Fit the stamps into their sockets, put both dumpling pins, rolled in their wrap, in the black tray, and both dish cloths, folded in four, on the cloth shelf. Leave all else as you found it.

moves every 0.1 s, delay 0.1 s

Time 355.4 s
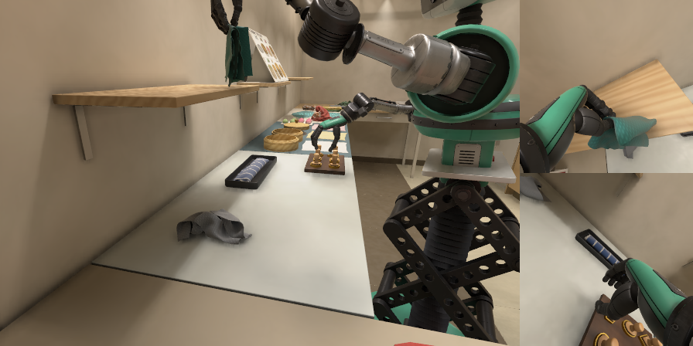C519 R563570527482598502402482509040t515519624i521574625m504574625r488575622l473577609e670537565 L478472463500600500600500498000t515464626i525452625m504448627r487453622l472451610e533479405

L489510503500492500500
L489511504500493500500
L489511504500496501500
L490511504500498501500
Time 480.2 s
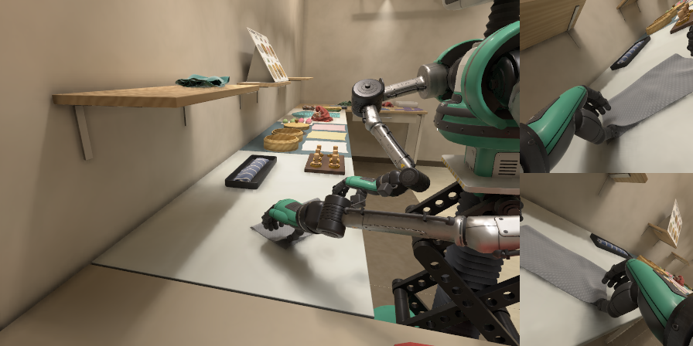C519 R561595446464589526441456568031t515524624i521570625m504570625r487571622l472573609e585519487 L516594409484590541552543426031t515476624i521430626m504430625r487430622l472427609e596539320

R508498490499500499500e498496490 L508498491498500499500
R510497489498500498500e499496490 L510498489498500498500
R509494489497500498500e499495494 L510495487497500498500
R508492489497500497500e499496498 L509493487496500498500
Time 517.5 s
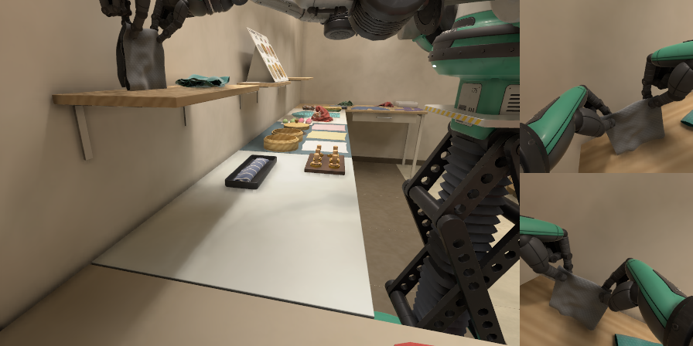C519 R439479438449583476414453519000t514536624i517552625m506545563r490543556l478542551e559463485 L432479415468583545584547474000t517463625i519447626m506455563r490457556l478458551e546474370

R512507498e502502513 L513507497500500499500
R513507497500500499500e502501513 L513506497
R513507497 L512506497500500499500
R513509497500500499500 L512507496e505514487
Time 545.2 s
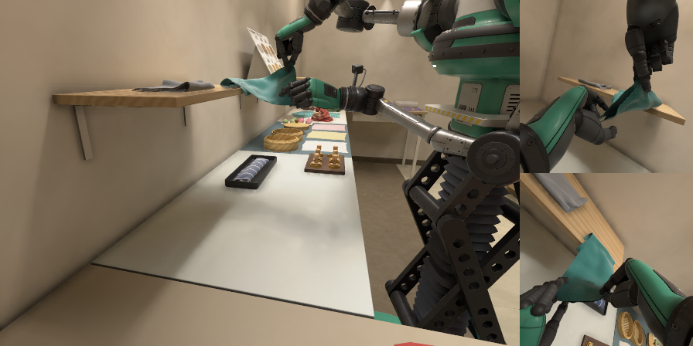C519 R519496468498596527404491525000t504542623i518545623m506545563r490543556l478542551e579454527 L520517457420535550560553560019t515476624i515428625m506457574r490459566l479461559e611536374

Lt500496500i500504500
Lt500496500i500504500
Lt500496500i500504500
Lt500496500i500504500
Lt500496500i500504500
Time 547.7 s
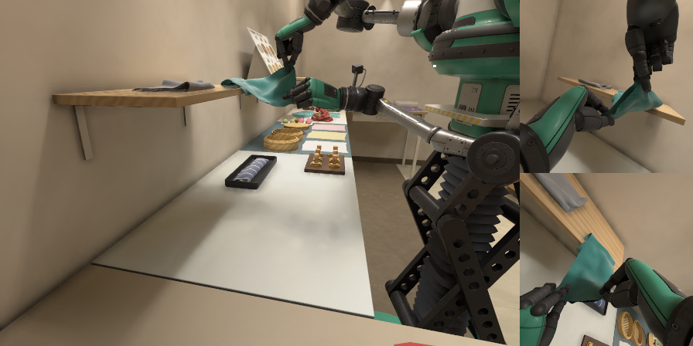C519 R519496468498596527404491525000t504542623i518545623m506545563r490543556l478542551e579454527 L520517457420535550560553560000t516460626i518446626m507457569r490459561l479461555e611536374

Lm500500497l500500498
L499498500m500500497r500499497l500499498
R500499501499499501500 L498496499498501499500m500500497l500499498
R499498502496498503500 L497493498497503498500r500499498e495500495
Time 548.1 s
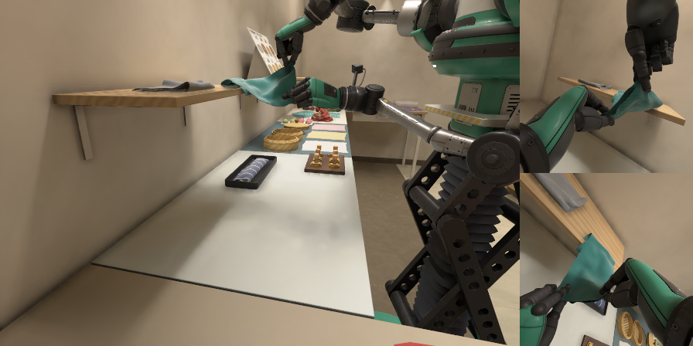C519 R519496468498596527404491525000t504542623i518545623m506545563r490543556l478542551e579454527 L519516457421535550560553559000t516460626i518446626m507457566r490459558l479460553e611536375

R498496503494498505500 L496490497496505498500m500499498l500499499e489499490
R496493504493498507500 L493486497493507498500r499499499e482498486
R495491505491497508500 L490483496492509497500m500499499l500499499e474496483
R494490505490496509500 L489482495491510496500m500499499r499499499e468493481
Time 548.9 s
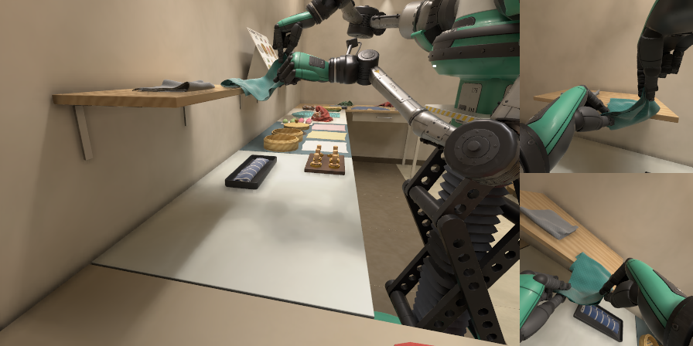C519 R514490471474597502405475520000t504542623i518544623m506545563r490543556l478542551e592457539 L512504454437553557576557531000t516460626i518446626m506455562r490457556l478459551e591531363

R495491504489496509500 L489479497491510496500e473485492
R495491504490496509500 L489479497491510496500e473483493
R494492504491496509500 L489479497491510496500e473481493
R494492503492497507500 L489479497491510496500
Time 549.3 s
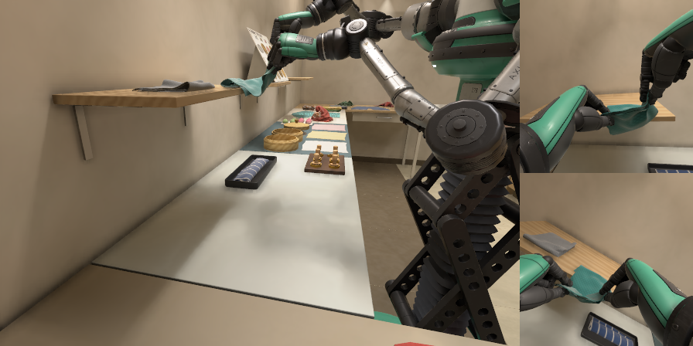C519 R511486472462591486408465519000t504542623i518544623m506545563r490543556l478542551e601460544 L508495453449565557583555511000t516460626i518446626m506455562r490457556l478459551e579524359

R494492502493498506500 L489480498491510496500
R493492502494498505500 L489479499491510496500
R493493503495498504500 L488478499491510496500
R493492503496498504500 L488478499491509497500
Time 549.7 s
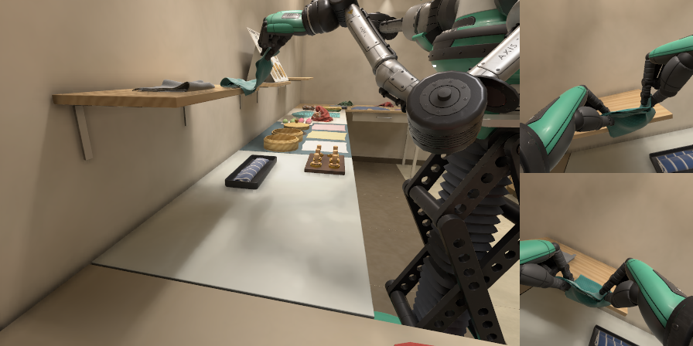C519 R508482473456586475411459519000t504542623i518544623m506545563r490543556l478542551e606461546 L503487452462575554586550491000t516460626i518446626m506455562r490457556l478459551e568514357

R493489502497499503500 L488479500493508497500
R492487503 L489479501495507497500
R490485503499499501500 L489479501496505498500
R489484503499499501500 L488479501497503498500
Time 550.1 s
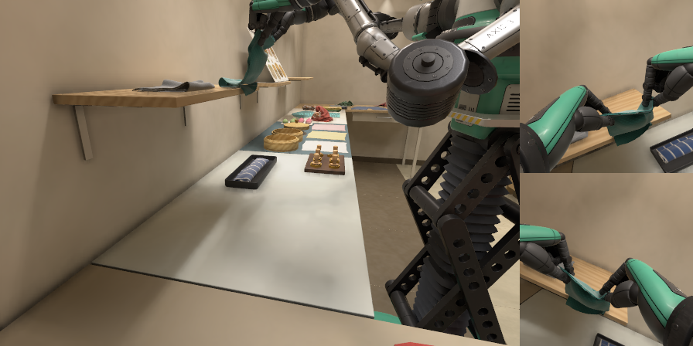C519 R505477474453584471412457519000t504541623i518544623m506545563r490543556l478542551e606461546 L499478452471582550586545476000t516460626i518446626m506455562r490457556l478459551e559504359

R489483503499500500500 L488480502
R489481504 L488480502499501499500
R488480504 L488480502
R488481503500500499500 L488479502e491481507
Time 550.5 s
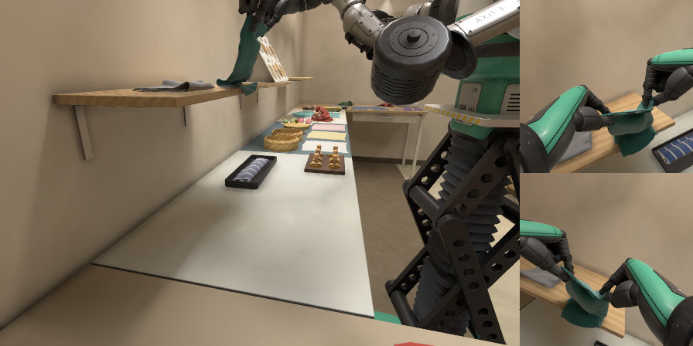C519 R500470475453583470412457520000t504541623i518544623m506545563r490543556l478542551e603459545 L493469453475584548587542473000t516460626i518446626m506455562r490457556l478459551e554496363

R488481503 L488480503500499500500e490478503
R489480502e492490495 L488480503500499499500e490475500
R490480502499500499500 L489480501e492477501
R490478502 L490479501500500499500e493476501
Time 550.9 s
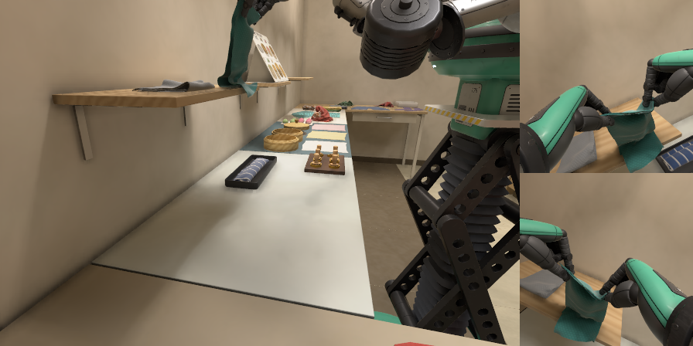C519 R494461476454584470411458519000t504541623i518544623m506545563r490543556l478542551e599456542 L488461454475584548587541473000t516460626i518446626m506455562r490457556l478459551e549487364

R490478502500500499500 L491479503e493473501
R491478503500500498500 L492479503500500499500e495477502
R492478502 L494478503500500498500e496476504
R494479502499500499500 L494478503e496473503
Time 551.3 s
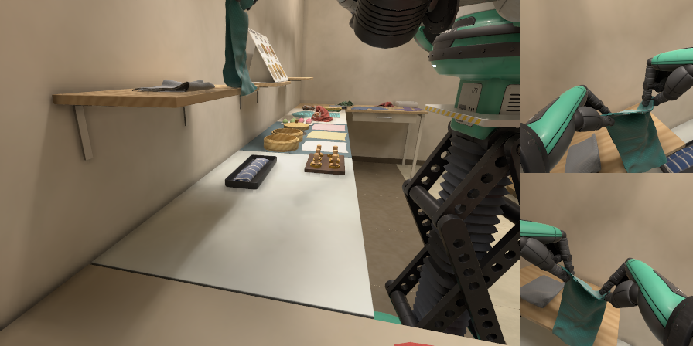C519 R490452477457585469410461520000t504541623i518544623m506545563r490543556l478542551e595452540 L484452455477585548588539473000t516460626i518446626m506455562r490457556l478459551e547476365

R495480501499500498500 L493477501499500498500e498475504
R495480501 L494478500e498477508
R495478501500501498500 L495477501500500498500e500481509
R496481500 L496481501
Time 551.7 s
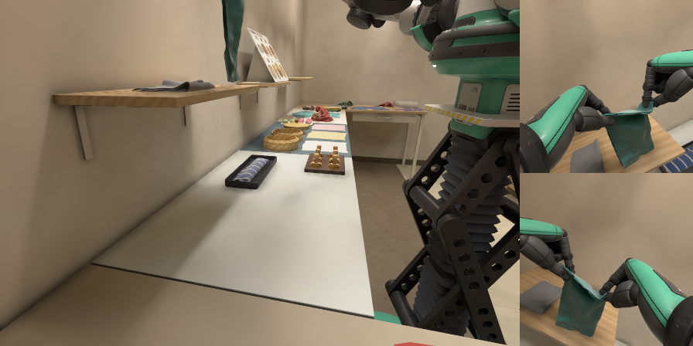C519 R488443478459585469409463520000t504541623i518544623m506545563r490543556l478542551e592448537 L482442456480586547589536472000t516460626i518446626m506455562r490457556l478459551e545465368

R496484500500500499500 L496484500500500499500
R497489501 L498490500
R498493501 L499494500
R499496501 L500497500
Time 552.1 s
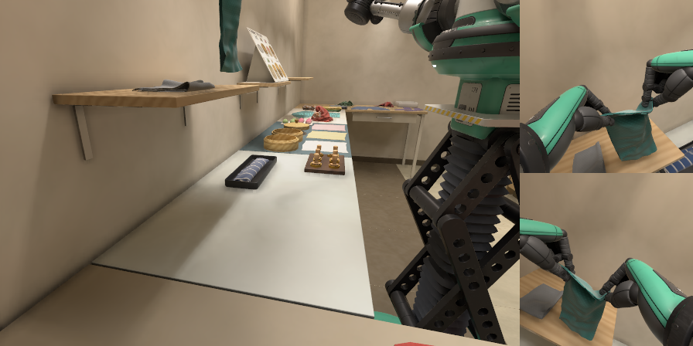C519 R486437478460586469408465520000t504541623i518544623m506545563r490543556l478542551e589445534 L480437456481586547590534472000t516460626i518446626m506455562r490457556l478459551e545459371

R500498500499500500500
hold
hold
hold
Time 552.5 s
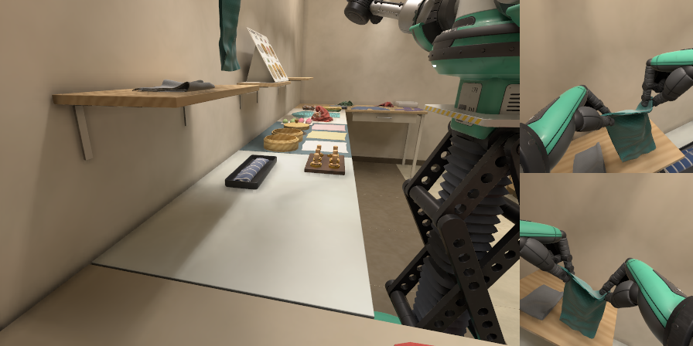C519 R486437478460586468408465521000t504541623i518544623m506545563r490543556l478542551e588445533 L480436456481586547590535472000t516460626i518446626m506455562r490457556l478459551e546459371

hold
hold
hold
hold
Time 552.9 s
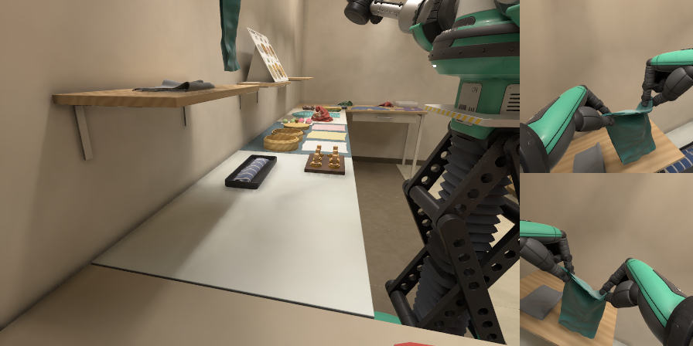C519 R486437478460586468408465521000t504541623i518544623m506545563r490543556l478542551e588445533 L480436456481586547590535473000t516460626i518446626m506455562r490457556l478459551e546459371

hold
hold
hold
hold
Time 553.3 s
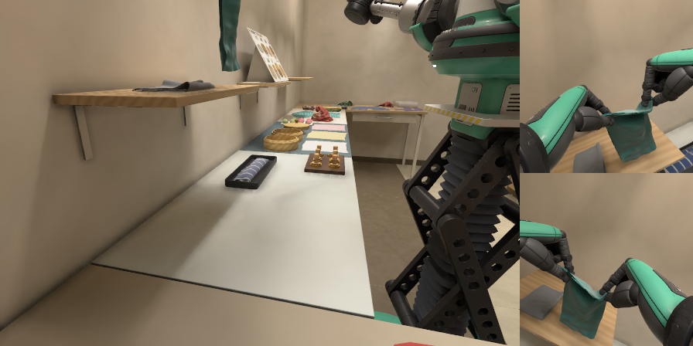C519 R486437478460586468408465521000t504541623i518544623m506545563r490543556l478542551e588445533 L480436456481586547590535473000t516460626i518446626m506455562r490457556l478459551e546459371

hold
hold
hold
hold
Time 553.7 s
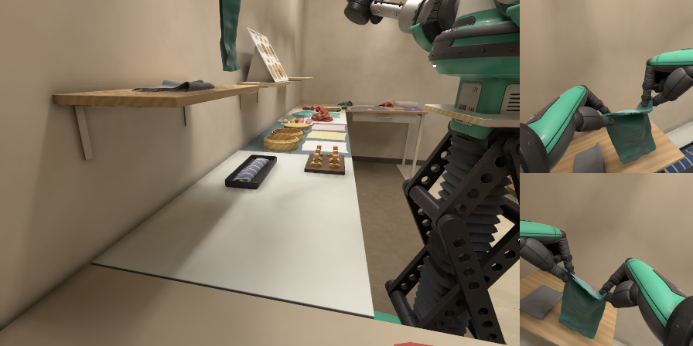C519 R486437478460586468408465521000t504541623i518544623m506545563r490543556l478542551e588445533 L480436456481586547590535473000t516460626i518446626m506455562r490457556l478459551e546459371

hold
hold
R501501500 L501500500500500499500
R502502500500500499500 L502502500
R503505500 L502504499
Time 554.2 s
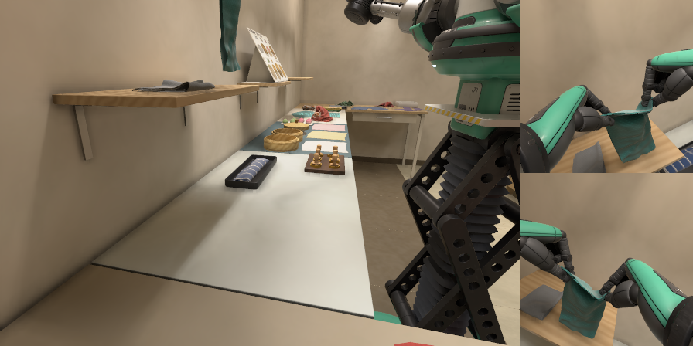C519 R486437478460586468408466521000t504541623i518544623m506545563r490543556l478542551e589445534 L480436456482586547590534473000t516460626i518446626m506455562r490457556l478459551e546459372

R504507499500500499500 L503506499499500499500
R504509498500500499500 L505508499
R505510498500500499500 L505508499500500499500
R504510498500500499500 L504508499500500499500
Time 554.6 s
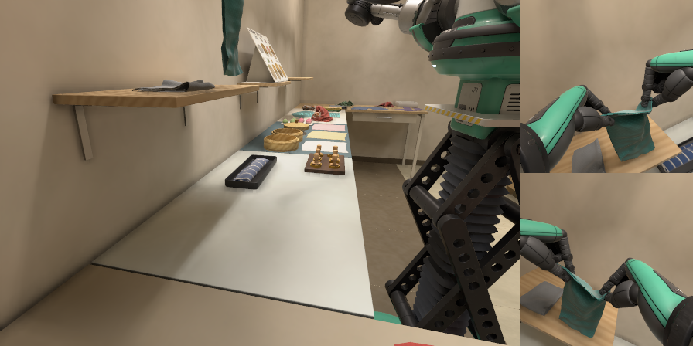C519 R488440478462587468408467521000t504541623i518544623m506545563r490543556l478542551e589446535 L482440456482587546590533472000t516460626i518446626m506455562r490457556l478459551e545461371

R502510499500500498500 L502509499499500498500
R500511500 L499509500
R497511502 L496509501
R493510502 L493509502
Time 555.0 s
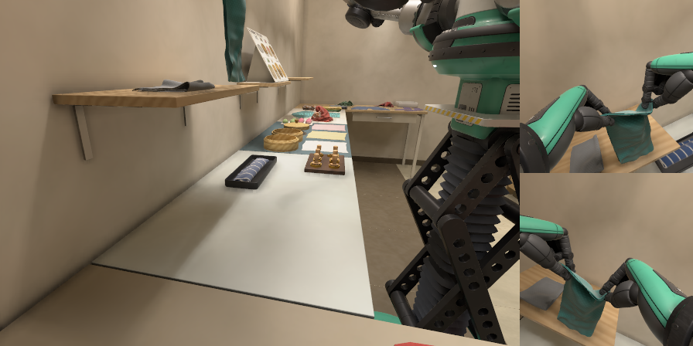C519 R488445477463587468407469521000t504541623i518544623m506545563r490543556l478542551e590447535 L482443456484588545591531472000t516460626i518446626m506455562r490457556l478459551e545463370

R491508502 L491509503
R490509502 L490509503
R490509503 L490508502
R489509503 L491508502
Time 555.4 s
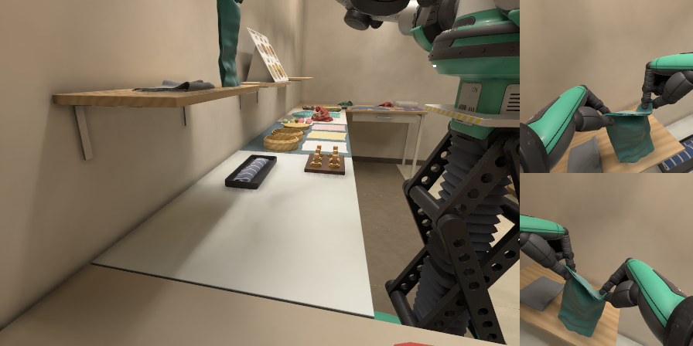C519 R484449478464587468407469521000t504541623i518544623m506545563r490543556l478542551e589449535 L478448457484588545591531472000t516460626i518446626m506455562r490457556l478459551e545465371

R489508503 L491508503501500501500
R490508503500500501500 L490508502
R490507503500500502500 L490509501500500501500
R490508503 L490509502500500501500
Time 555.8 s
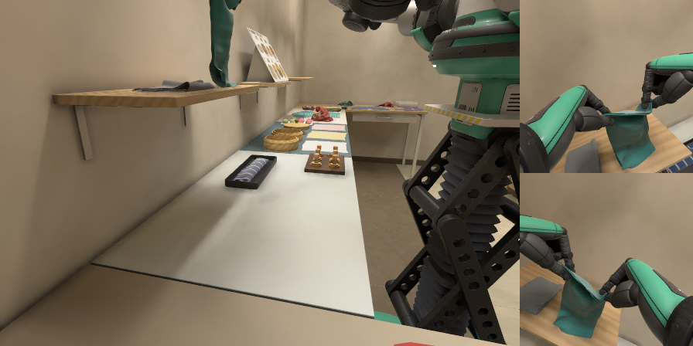C519 R479453480463587468407468520000t504541623i518544623m506545563r490543556l478542551e587451534 L474451458484587546591532472000t516460626i518446626m506455562r490457556l478459551e546466372

R490509503500500501500 L489509502
R490509503500500501500e499501499 L489508502501500502500
R490508503500500502500 L489508502
R491508503501500502500 L489509503
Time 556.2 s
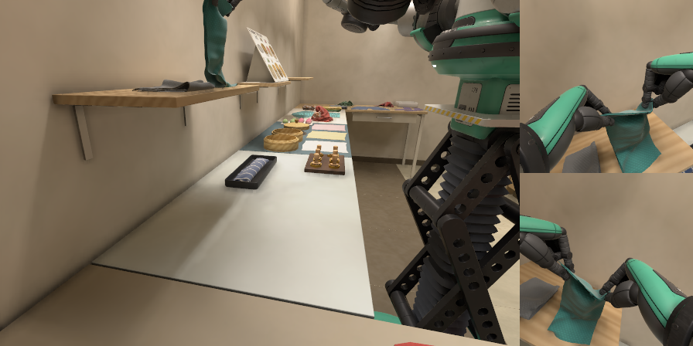C519 R475457481462586468408467520000t504541623i518544623m506545563r490543556l478542551e586452533 L469455459482587546590534472000t516460626i518446626m506455562r490457556l478459551e546467373

R491509503 L490509504500499502500
R490509504500500502500 L490509504
R490510504 L490510503501500502500
R490509503501500502500 L491510502
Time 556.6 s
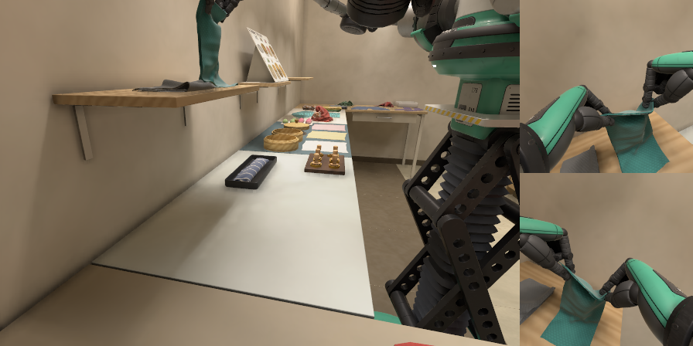C519 R470461482459586468409464520000t504541623i518544623m506545563r490543556l478542551e584454532 L464460461480586546589535473000t516460626i518446626m506455562r490457556l478459551e546468376

R490508503 L490510502501500502500
R491509502500500502500 L490509502
R491510503500501502500 L490509502500500502500
R490509503501501502500 L490509503500500502500
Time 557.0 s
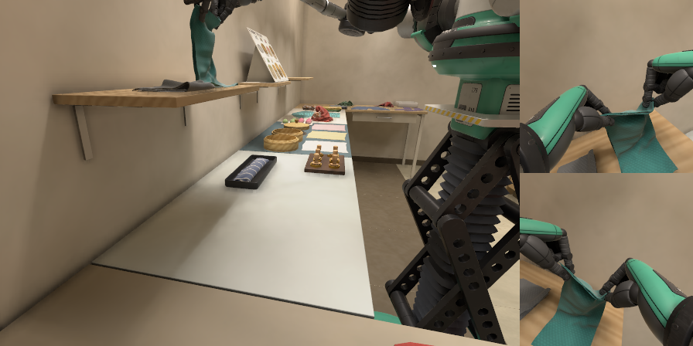C519 R466465484457585469410462520000t504541623i518544623m506545563r490543556l478542551e583456531 L460464462478585547589538473000t516460626i518446626m506455562r490457556l478459551e546469378

R490510502501500502500 L489509504501500502500
R491510502 L490509503501500502500
R491510502500500502500 L491509503
R491510502 L491509502500499502500
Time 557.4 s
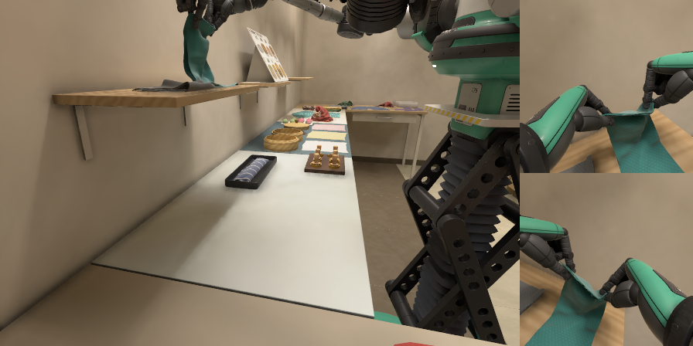C519 R461469485455584470411460520000t504541623i518544623m506545563r490543556l478542551e581458530 L455468463476584548587540473000t516460626i518446626m506455562r490457556l478459551e547469380

R490511503500500502500 L491508502501500502500
R490510503501500502500 L491510502501500502500
R491510503501500502500 L490510502e501494503
R491510503501500502500 L491510502500500502500e500493503
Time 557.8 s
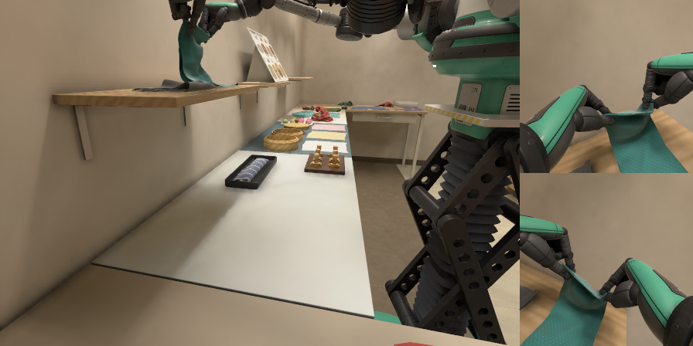C519 R457474486453583470412457519000t504541623i518544623m506545563r490543556l478542551e579460528 L451473464474583549586543473000t516460626i518446626m506455562r490457556l478459551e547469383

R491510504500500502500 L491509501501500502500e501495503
R492509502500500502500 L492510502501500502500e501496505
R493510501501501502500 L492510501500500502500e502497507
R494508501 L493508502500500502500e503497509
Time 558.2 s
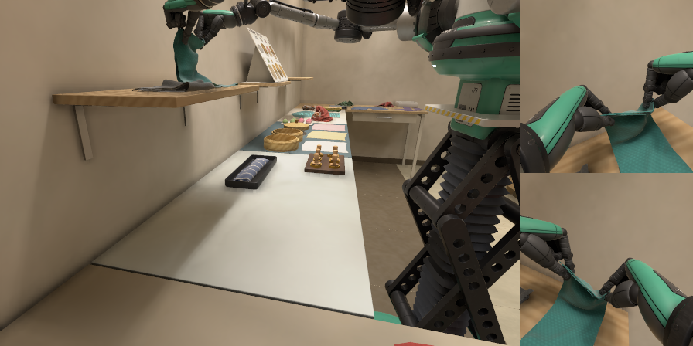C519 R453479487451582471413455519000t504541623i518544623m506545563r490543556l478542551e577462526 L447477465472582549585545473000t516460626i518446626m506455562r490457556l478459551e548467385

R494506501500500501500 L494506502e503496508
R496503501e498499497 L497503501e502496505
R498503501500500501500e501498498 L498503500e502499503
L499496501501500501500e501496501
